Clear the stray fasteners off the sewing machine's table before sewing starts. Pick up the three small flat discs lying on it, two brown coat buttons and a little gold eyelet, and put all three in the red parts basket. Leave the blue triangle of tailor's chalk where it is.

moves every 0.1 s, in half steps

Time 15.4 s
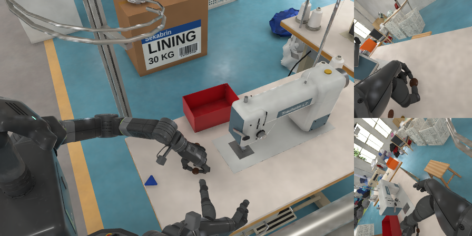C548 R520657329523523594587539469096t515488623i521606624m504606625r487607622l472604602e488692239 L504728390506600499404506528012t517473607i518435608m506456564r490458557l478459552e415708433

L496452526498494470500
L496440530497494464500
L497436536497494462500
L499432542497492460500
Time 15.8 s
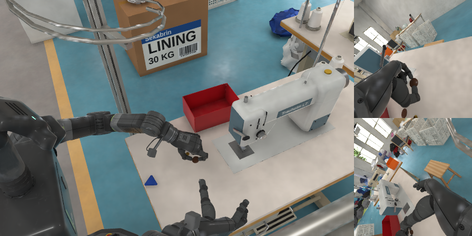C548 R520656329523523594587539469096t515488623i521606624m504606625r487607622l472604602e488692239 L505717396529596498407529524012t517473607i518435608m506456564r490458557l478459552e407709437

L500436548497490460500
L504438554497488458500
L507444563499488458500
L510446569501488458500
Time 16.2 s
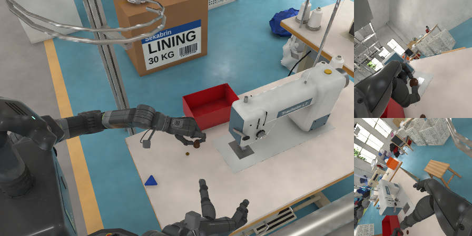C548 R520657329523523594587539469096t515488623i521606624m504606625r487607622l472604602e488692239 L507705407555584500418554517012t517473607i518436608m506456564r490458557l478459552e397710440

L512448577501486460500
L515450582499484460500
L521456592499484464500
L526466600500482472500
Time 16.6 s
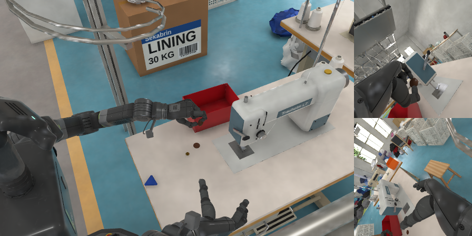C548 R520657329523523594587539469096t515488623i521606624m504606625r487607622l472604602e488692239 L512695424574567507432573509012t518473607i518436608m506456564r490458557l478459552e391712440

L531478609499482486500
L537492611498482498500
L541502608495482514500
L542512598490484527500
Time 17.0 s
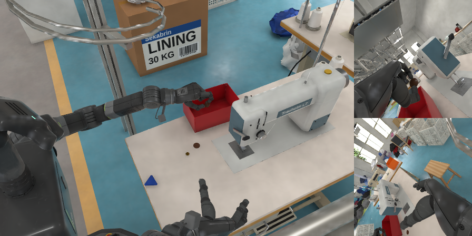C548 R520657330523524594587539469096t515488623i521606624m504606625r487607622l472604602e488692239 L519694446571569514430572499012t518473607i518436608m506456564r490458557l478459552e394707443

L539514585487484535500
L536516575487486539500
L533520563489488539500
L531526557489488539500
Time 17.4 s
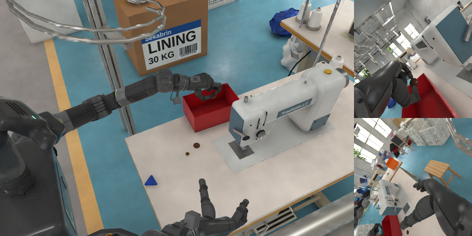C548 R520656330523523594587539469096t515488623i521606624m504606625r487607622l472604602e488692239 L526699461549586512415551487012t518473607i518436608m506456564r490458557l478459552e406696447

L526536546489490541500
L521544536487490539500
L516556525487492539500
L514568519487492539500
